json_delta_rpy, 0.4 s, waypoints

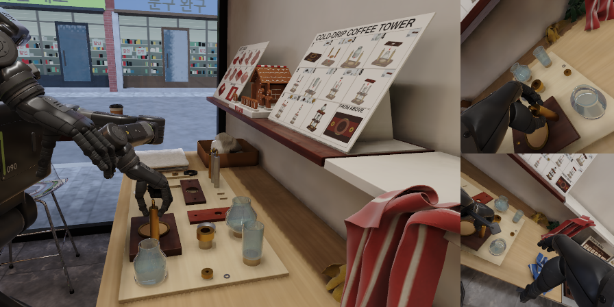R 361 -243 1095, 0 0 -100, 99 17 0, 96, tips 15 -12 123, 21 106 124, 4 106 125, -13 107 122, -28 104 102. L 435 -14 900, -1 -1 -100, -98 -22 1, 21, tips 15 -28 125, 24 -64 126, 6 -64 126, -10 -40 66, -21 -39 59. Base. Camera 642 -770 1281, 0 96 -27, 100 1 2

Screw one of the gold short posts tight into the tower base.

{"right": {"position": {"x": 0.3, "y": -0.1, "z": -0.4}, "thumb": {"thumb_x": -0.1, "thumb_y": 0.1, "thumb_z": 0.0}}, "left": {"position": {"x": 0.5, "y": 1.1, "z": 1.2}, "rotation": {"roll": 0.9, "pitch": -0.4, "yaw": 24.0}, "grip": 0.04, "thumb": {"thumb_x": 0.8, "thumb_y": -9.6, "thumb_z": -3.0}, "index": {"index_x": -1.0, "index_y": 3.5, "index_z": -0.6}, "middle": {"middle_x": -0.1, "middle_y": 4.5, "middle_z": -1.6}, "ring": {"ring_x": 0.0, "ring_y": 0.0, "ring_z": -2.0}, "little": {"little_x": -0.1, "little_y": -0.7, "little_z": -0.2}}, "base": {"forward": 0.1, "left": -0.1, "turn_left": 0.0}}
